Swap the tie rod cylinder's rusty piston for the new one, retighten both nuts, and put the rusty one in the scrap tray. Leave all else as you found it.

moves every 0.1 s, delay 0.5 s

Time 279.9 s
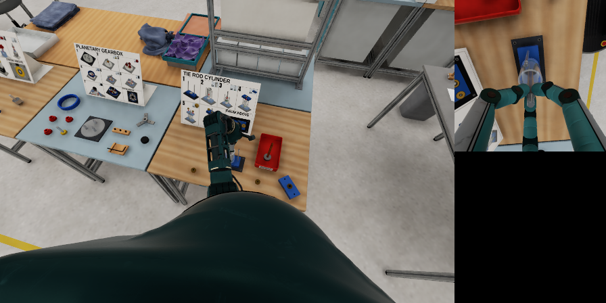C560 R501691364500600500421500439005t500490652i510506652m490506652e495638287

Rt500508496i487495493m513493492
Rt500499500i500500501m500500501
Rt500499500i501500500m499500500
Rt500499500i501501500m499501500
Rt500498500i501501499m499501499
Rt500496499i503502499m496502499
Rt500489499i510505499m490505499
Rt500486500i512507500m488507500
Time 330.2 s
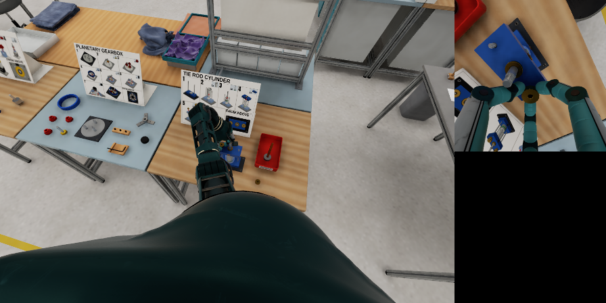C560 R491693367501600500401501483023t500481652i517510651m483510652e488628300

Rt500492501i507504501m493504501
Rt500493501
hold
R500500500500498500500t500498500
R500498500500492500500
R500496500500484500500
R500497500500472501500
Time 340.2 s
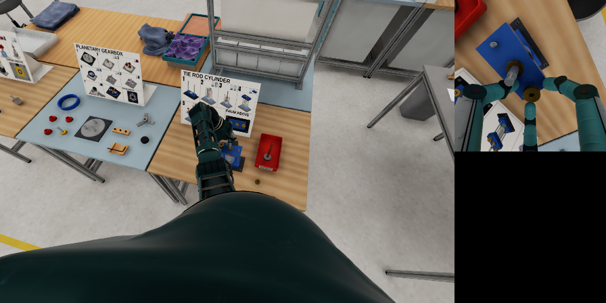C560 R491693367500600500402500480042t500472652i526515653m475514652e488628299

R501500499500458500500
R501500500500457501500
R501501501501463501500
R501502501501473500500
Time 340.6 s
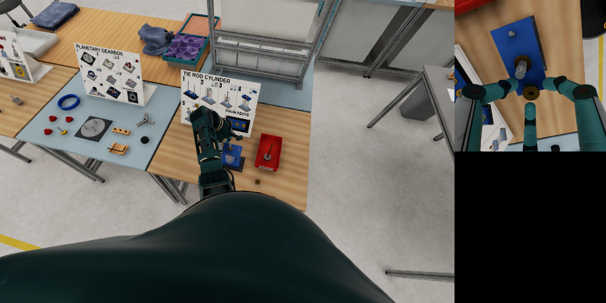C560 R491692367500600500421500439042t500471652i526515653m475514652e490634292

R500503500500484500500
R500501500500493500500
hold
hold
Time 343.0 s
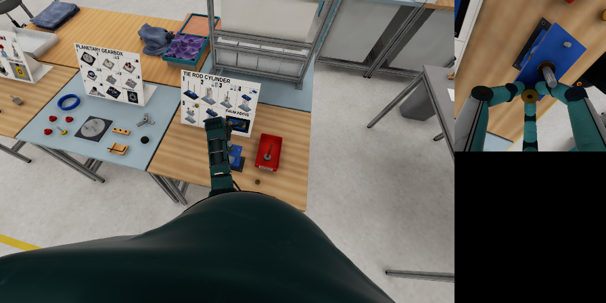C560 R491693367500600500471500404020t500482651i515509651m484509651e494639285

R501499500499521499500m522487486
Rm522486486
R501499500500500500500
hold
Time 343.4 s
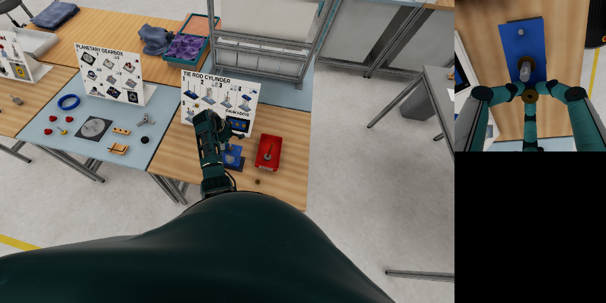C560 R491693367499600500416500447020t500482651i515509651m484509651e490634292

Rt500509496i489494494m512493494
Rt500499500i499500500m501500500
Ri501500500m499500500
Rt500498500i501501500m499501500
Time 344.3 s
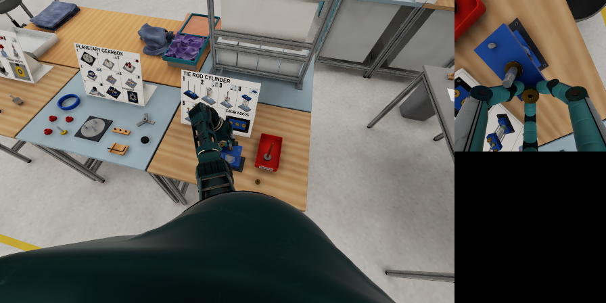C560 R491693367500600500401500483024t500480651i517510652m482510652e488628300

Rt500497500
Rt500498500
hold
R500499500500496500500
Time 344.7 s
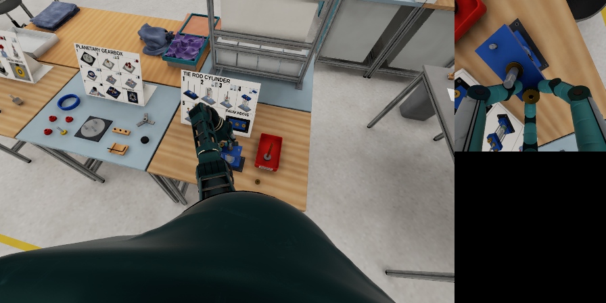C560 R491693366500600500402500483032t500476652i521512652m479512652e488628300

R500497500500488500500
R500497500500478500500
R499498500500467500500
R500499500500460501500
R500500499500458501500
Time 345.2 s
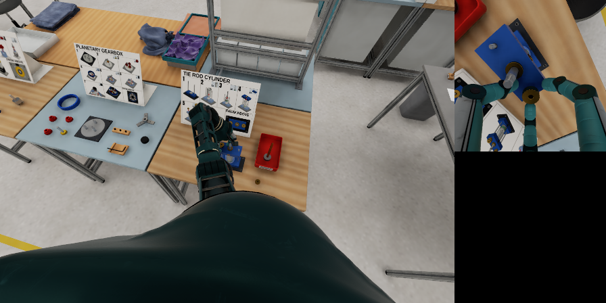C560 R491693367500600500402500482041t500471652i525514652m475514652e488628299

R501501499500457500500
R501501500501457500500
R501501500501463500500
R501502500501473500500
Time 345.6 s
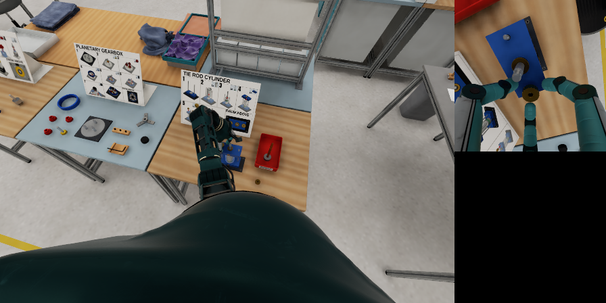C560 R491692367500600500416500446041t500471652i525514652m475514652e490634292

R500502500500483500500
hold
R500501500
hold
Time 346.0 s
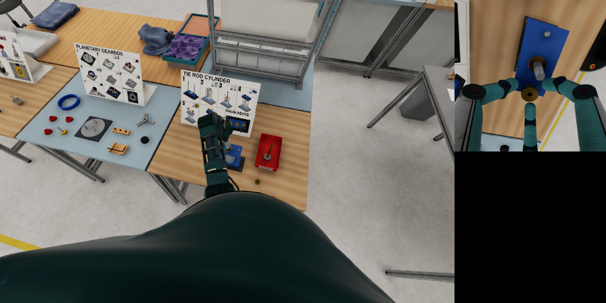C560 R491692367500600500458500409042t500471652i525514652m475514652e494638286

hold
Rt500505500i496498500m504498500
Rt500511500i491495500m509495500
Rt500512500i491495500m510494500
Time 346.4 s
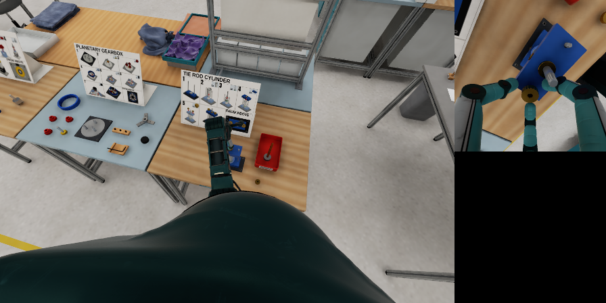C560 R491693367500600500485500401042t500471652i525514652m475514652e496640284

Rt500502500i498499500m502499500
Rt500505498i493496497m507496497
Rt500512494i486492492m515491491
Rt500519490i478487486m523487485
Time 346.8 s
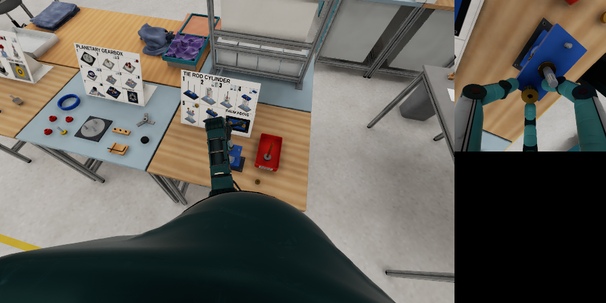C560 R491693367500600500484500401038t500473652i523514652m476514652e496640284

Rt500515492i482490489m519489488
R500499499500512500500t500511495i487492493m515491492
R500499499500534500500
R500499499500549500500
R500499499500555500500t500514494i485491492m517490491
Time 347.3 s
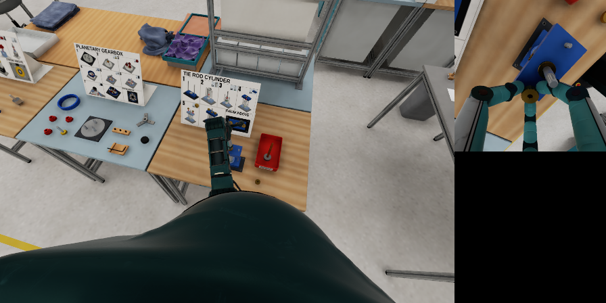C560 R491693367500600500484500401022t500481652i516509651m483510652e496640284

R500500500500555500500t500516492i482490490m519489489
R500500500500555499500t500517491i480489488m521487487
R500499500500543499500
R500499500500521499500
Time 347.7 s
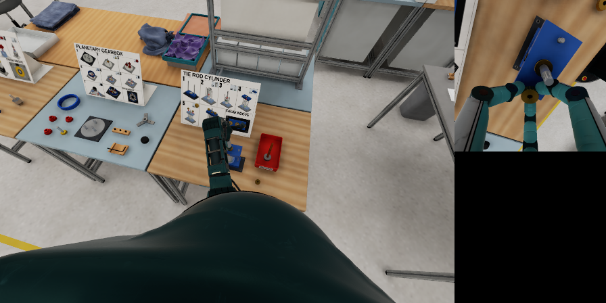C560 R491693367500600500453500412020t500482652i515509651m484509651e493638287

Rt500514493i483490490m518489489
Rt500511495i487492493m514491492
hold
hold
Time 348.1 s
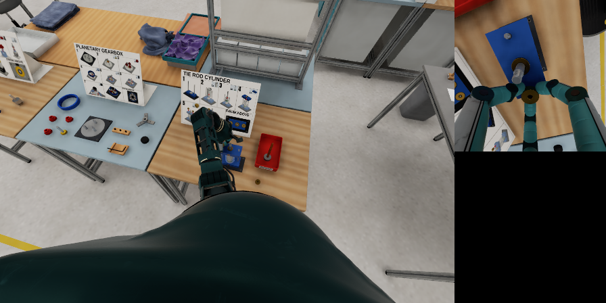C560 R491693366500600500404500473020t500482651i515509651m484509651e488629298

Rt500509496i490494495m511493494
Rt500503499i496498499m504498499
Rt500499500i501500500m499500500
Rt500499500m499501500
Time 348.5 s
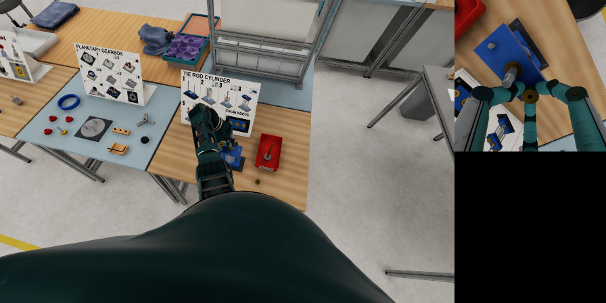C560 R491693366501600500402501483020t500482651i515509651m484509651e488628299

Rt500498499i501501499m499501499
Rt500498499i502501499m499501499
Rt500494500i505503500m495503500
Rt500492501i507504501m493504501
Rm495503501
Ri504502501m497502501
R500499500500499501500
R500498500500493501500t500499500
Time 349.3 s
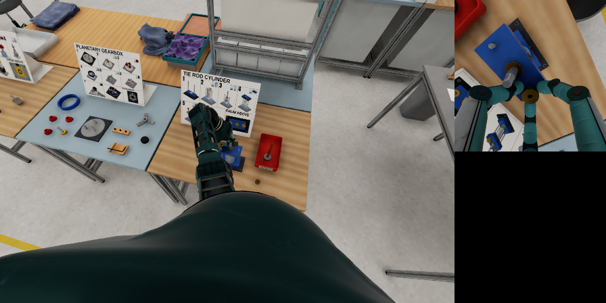C560 R491693366501600500402501482026t500479651i518510651m481511651e488628299

R500497500500484500500
R500498500500472500500
R500499500500462500500
R500500499500458500500
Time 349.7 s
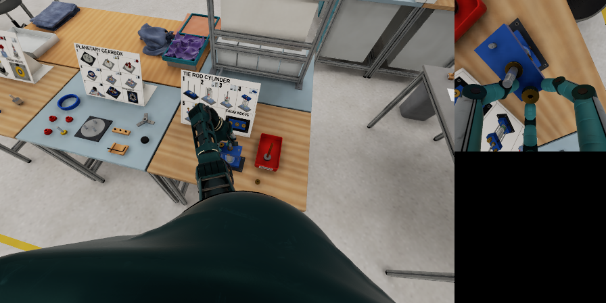C560 R491693366501600500402501482040t500472652i524514652m475514652e488628299

R500500500500457500500
R501500500500457500500
R501501500501459500500
R501502500501468500500
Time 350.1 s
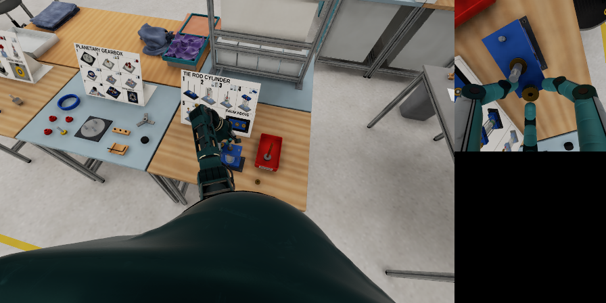C560 R491692367500600500412500453041t500471652i525514652m475514652e490634292

R501503500500478500500
R500502500500489500500
hold
hold
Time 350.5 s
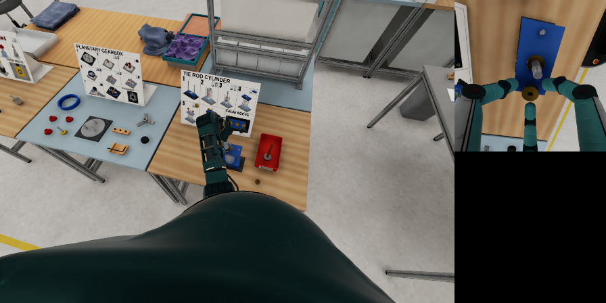C560 R491692367500600500458500409041t500471652i525514652m475514652e494639285

R501500500500500500500
hold
hold
Rt500502500i499499500m502499500
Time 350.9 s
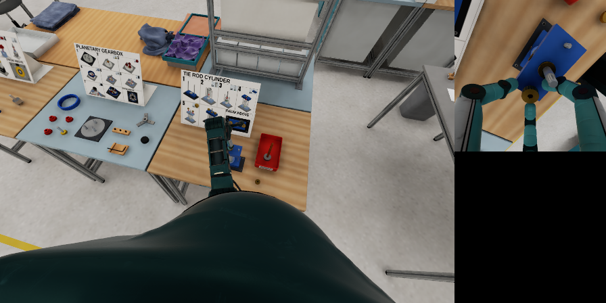C560 R491693367500600500484500401041t500471652i525514652m475514652e496640284

Rt500508500i494496500m507496500
Rt500511500i491495500m510494500
Rt500511500i490494500m509495500
Rt500503499i496498499m505497498
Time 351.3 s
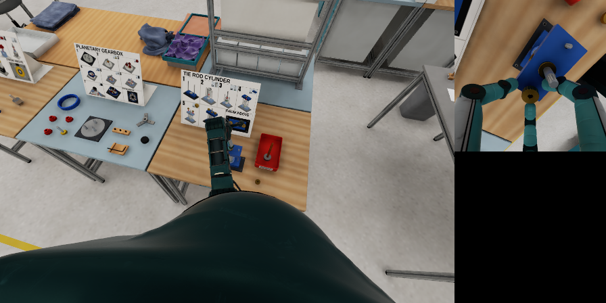C560 R491693367500600500485500401041t500471652i525514652m475514652e496640284

Rt500506496i491495495m511494494
Rt500511494i486492491m517490490
R500500500t500512494
R500499500500504500500
R500499499500523500500m515491491
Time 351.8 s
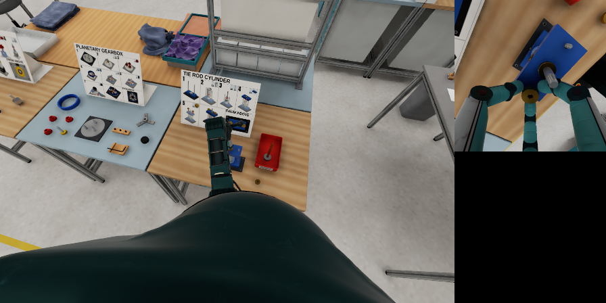C560 R491693367500600500485500401023t500481653i517510653m482510653e496640284

R500500499500543500500t500510495
R500500500500553500500t500511495i487492493m516490491
R499499500500555500500t500513494i484491491m518489489
R500499500500555500500t500515492i482490489m521488487
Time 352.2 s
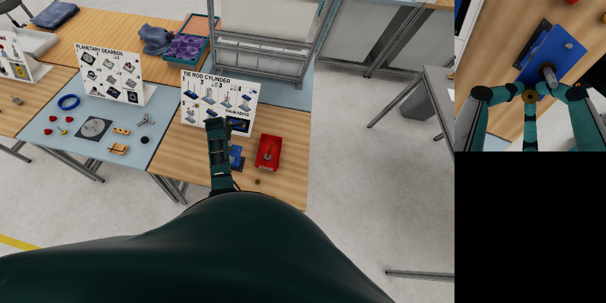C560 R491693367500600500484500401021t500482651i516509651m484509652e496640283

R500500500500552500500t500516492i481489489m521487487
R500499500500533499500i481489488
Rm521487486
Rt500513494i484490491m518489489
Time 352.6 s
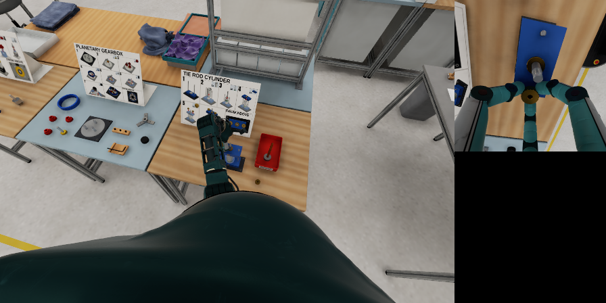C560 R491694367500600500436500423020t500482651i516509651m484509652e492637288

Rt500510496i488493494m514491492
Rm514491492
Rm514491492
Rm514491492
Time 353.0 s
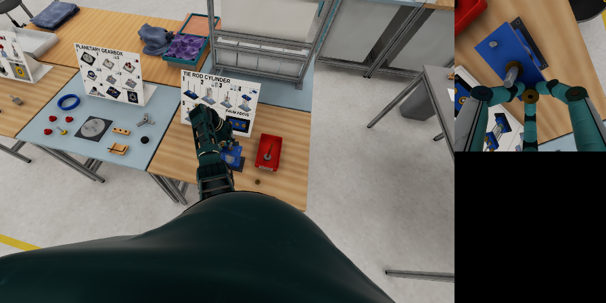C560 R491694366500600500402500481020t500482651i515509651m484509651e488628299

R500499501
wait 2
Rt500508496i490494495m511493494
Rt500503499i497498499m504498499
Rt500499500i501500500m499500500
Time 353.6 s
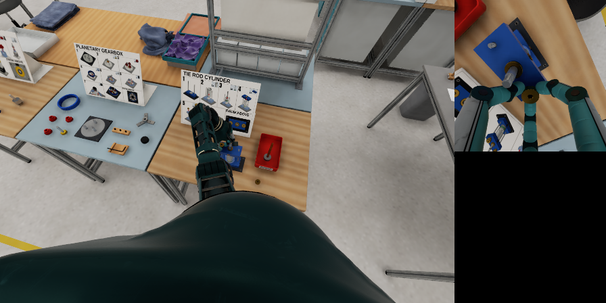C560 R491693366500600500402500482020t500482651i516509651m484509651e488628299

R500499500t500499500m499501500
Rt500498500i501501500m498501500
Rt500498500i501501500
Rt500494500i505503500m495503500
Rt500493500i507504500m494504500
Rt500494500i506503500
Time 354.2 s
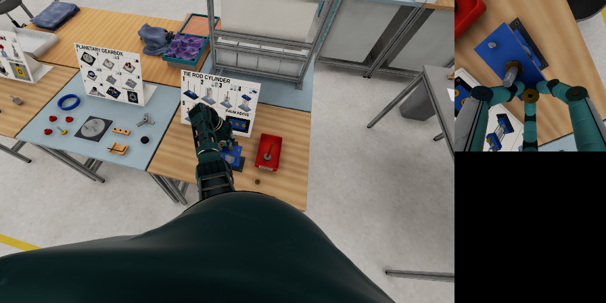C560 R491693367500600500402500482024t500480652i518510652m483510652e488628300

Rm496502500
Rt500498500
R500498500500493500500t500499501
R500496500500483500500
R500497500500472500500
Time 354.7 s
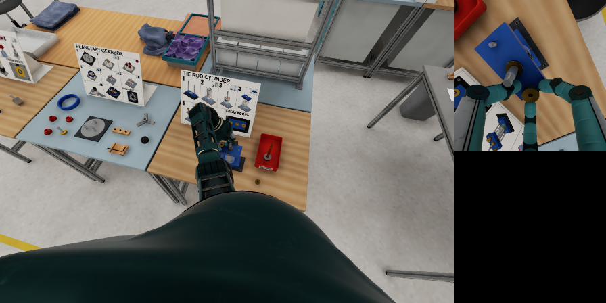C560 R491693367500600500402500482036t500474652i523513652m478513652e488628300

R501499499500463500500
R501500499500458500500
R500500499500457500500
R500501500500457500500
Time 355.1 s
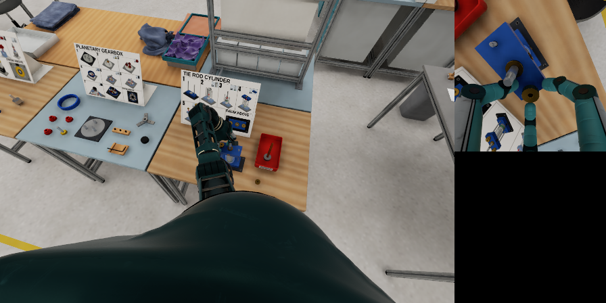C560 R491693367500600500402500478041t500471652i525514652m475514652e488629299

R501501500500459500500
R501501500500468500500
R500503500501478501500
R500502500501489501500
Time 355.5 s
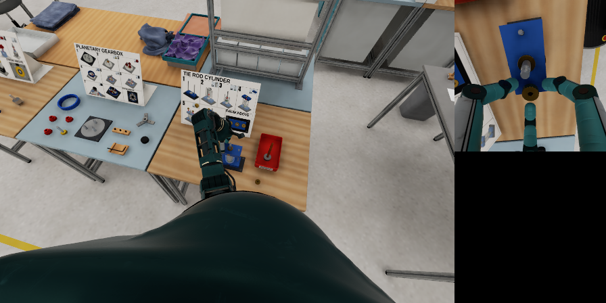C560 R491692367500600500431500427042t500471653i525514652m475515652e492637288

R501501500500496500500
hold
R500500500
hold
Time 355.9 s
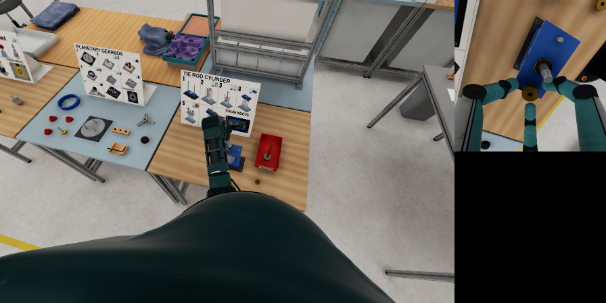C560 R491692367501600500478500402042t500471653i525514652m475515652e495640284

hold
R500500499
R500501499
hold
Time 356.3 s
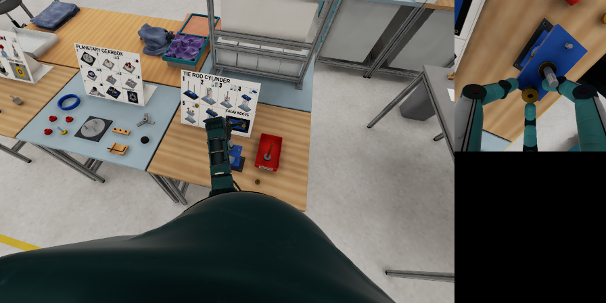C560 R491693367500600500485500401042t500471653i525514652m475515652e496640284

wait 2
Rt500506500i496498501m504498501
Rt500512500i491495501m509495501
Rt500512500i490494500m510494500
Rt500506500i495497500m506497500
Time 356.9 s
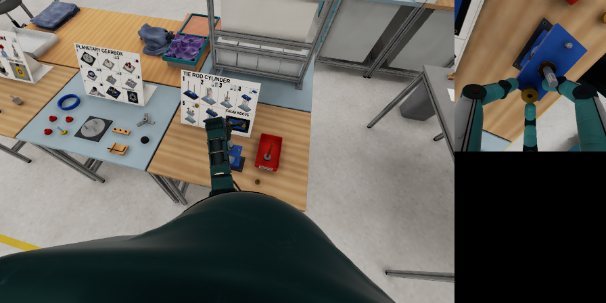C560 R491693367500600500485500401042t500471653i525514652m475515652e496640283

Rt500502499i497498499m503498499
Rt500508496i491495495m510494495
Rt500515492i483490490m518490489
Rt500520490i477487486m523486485
R500499499500513500500t500520490i478487486
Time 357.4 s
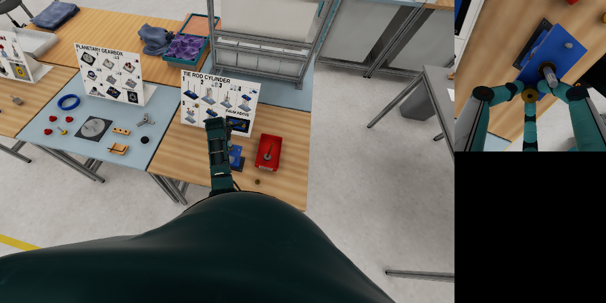C560 R491693367500600500485500401023t500481653i517510653m483510653e496640283

R500499499500534500500
R500499499500549500500
R500499499500555500500
R499499500500556500500
R499499500499556499500
R500499500499543499500
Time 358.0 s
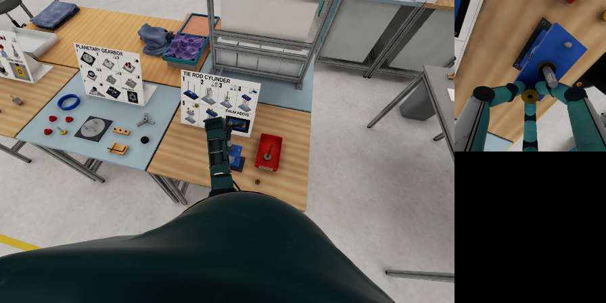C560 R491693367500600500471500404019t500482652i515509652m484509652e494639284

R500499500500521499500
hold
hold
hold
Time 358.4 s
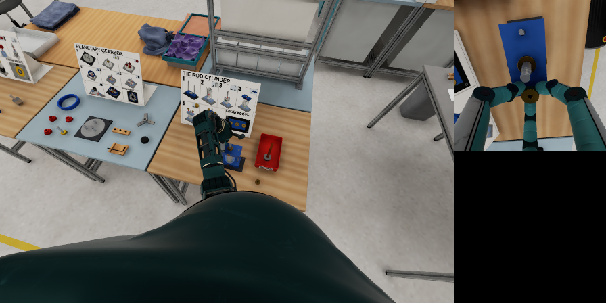C560 R491693367499600500416500446019t500482652i515509651m484509652e490634292

hold
hold
R500498501
hold
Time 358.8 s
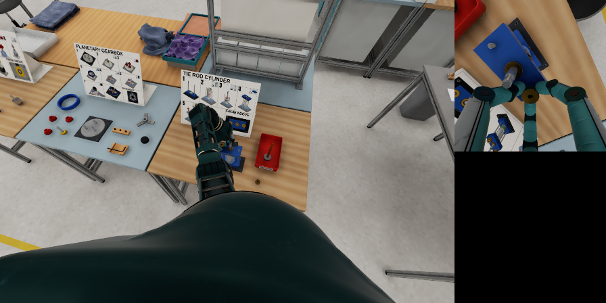C560 R491693366501600500401501483019t500483652i515509652m484509652e488628299

hold
Rt500510496i489493494m512493494
Rt500499500i499500500m501500500
Ri501500500m499500500
R500499500t500499500i501500500m499501500
Rt500499499i501501499m498501499
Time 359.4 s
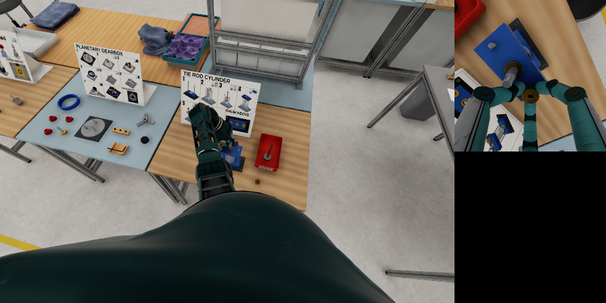C560 R491693367500600500402500482019t500483652i515509652m484509652e488628300

Rt500498499i501501499m498501499
Rt500491500i507504500m493504500
Ri508504500
Ri506503501m494503501
hold
Rt500499500
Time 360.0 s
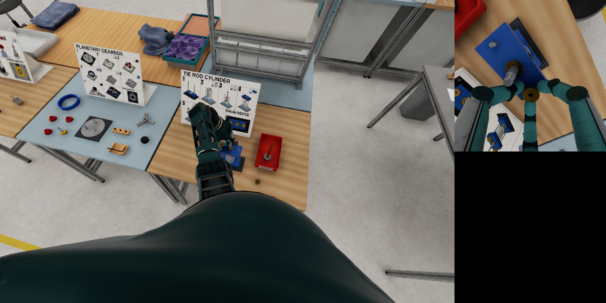C560 R491693367500600500402500482024t500480653i518511652m482510652e488628300

hold
R500499500500496500500
R500497500500489500500
R500497500500478500500
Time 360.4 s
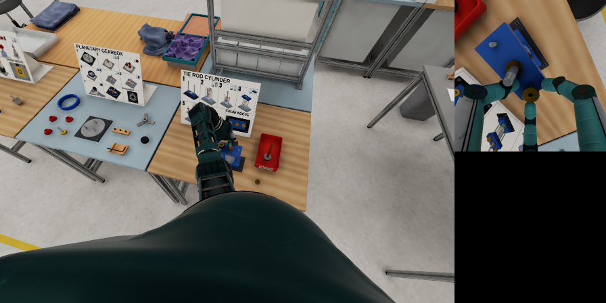C560 R491693367500600500402500482041t500471653i526515653m475514652e488628300

R500499499500467500500
R500500499500460500500
R500500500500457500500
R501500500500457500500
R501500500500458501500
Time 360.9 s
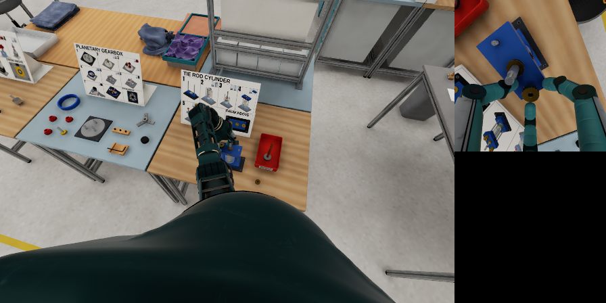C560 R491692367500600500404500471042t500471653i526515653m475514653e489631296

R501501500500463501500
R501502500501472500500
R501503500501483500500
hold
